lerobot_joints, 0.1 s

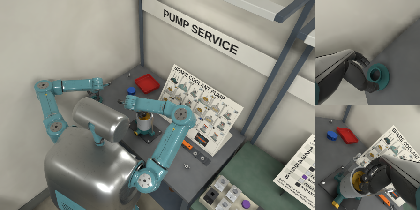R joints 131 10 -102 111 -101 86 -69, 479 3 157, 0 0 -100, 98 -18 0, 35, tips 14 22 124, 24 72 125, 6 72 125. L joints 106 63 -100 111 57 -102 120, 513 409 51, 0 0 -100, -27 -96 0, 66, tips 15 -6 124, 23 -87 125, 6 -87 125. Torso joints 200. Base. Camera -255 -453 1240, 58 30 -76, 48 -88 3
{"right_j1.pos": 131.4, "right_j2.pos": 9.9, "right_j3.pos": -102.4, "right_j4.pos": 111.1, "right_j5.pos": -101.4, "right_j6.pos": 86.3, "right_j7.pos": -68.8, "right_grip.pos": 36, "right_thumb_x.pos": 14.4, "right_thumb_y.pos": 22.1, "right_thumb_z.pos": 124.1, "right_index_x.pos": 23.9, "right_index_y.pos": 72.1, "right_index_z.pos": 125.4, "right_middle_x.pos": 6.3, "right_middle_y.pos": 72.0, "right_middle_z.pos": 125.2, "left_j1.pos": 105.9, "left_j2.pos": 63.3, "left_j3.pos": -99.6, "left_j4.pos": 111.0, "left_j5.pos": 56.9, "left_j6.pos": -102.5, "left_j7.pos": 120.4, "left_grip.pos": 69, "left_thumb_x.pos": 15.3, "left_thumb_y.pos": -6.5, "left_thumb_z.pos": 124.4, "left_index_x.pos": 23.4, "left_index_y.pos": -87.5, "left_index_z.pos": 125.4, "left_middle_x.pos": 6.3, "left_middle_y.pos": -87.2, "left_middle_z.pos": 125.1, "t1.pos": 200.4, "forward.pos": 0.0, "left.pos": 0.0, "turn_left.pos": 0.0}

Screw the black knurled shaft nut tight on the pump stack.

{"right_j1.pos": 130.2, "right_j2.pos": 15.4, "right_j3.pos": -101.5, "right_j4.pos": 114.9, "right_j5.pos": -105.3, "right_j6.pos": 78.7, "right_j7.pos": -82.1, "right_grip.pos": 35, "right_thumb_x.pos": 14.7, "right_thumb_y.pos": 22.4, "right_thumb_z.pos": 124.2, "right_index_x.pos": 24.0, "right_index_y.pos": 71.3, "right_index_z.pos": 125.4, "right_middle_x.pos": 6.8, "right_middle_y.pos": 70.6, "right_middle_z.pos": 124.9, "left_j1.pos": 105.9, "left_j2.pos": 63.3, "left_j3.pos": -99.6, "left_j4.pos": 110.9, "left_j5.pos": 56.9, "left_j6.pos": -102.4, "left_j7.pos": 120.3, "left_grip.pos": 69, "left_thumb_x.pos": 15.5, "left_thumb_y.pos": -6.1, "left_thumb_z.pos": 124.4, "left_index_x.pos": 23.4, "left_index_y.pos": -87.0, "left_index_z.pos": 125.4, "left_middle_x.pos": 6.3, "left_middle_y.pos": -87.0, "left_middle_z.pos": 125.1, "t1.pos": 200.4, "forward.pos": 0.1, "left.pos": 0.1, "turn_left.pos": 0.0}
